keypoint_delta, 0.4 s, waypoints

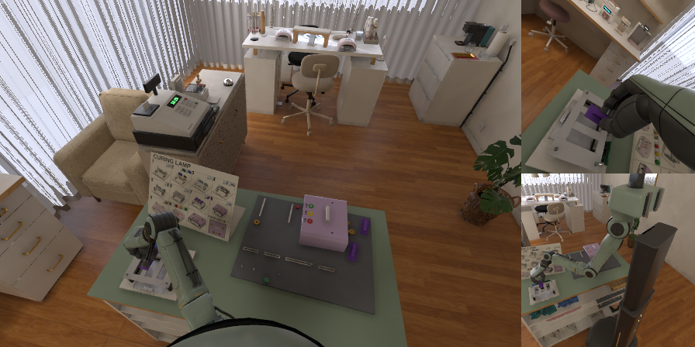R -398 845 414, 2 100 2, -96 1 28, 7, tips 20 43 148, 30 69 149, 8 69 149, -13 51 67. Base. Camera 990, 0 72 70, 100 0 0

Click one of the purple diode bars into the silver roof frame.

R451527503493500505505499497t501514496i499494498m499494497r500499501 B500500500
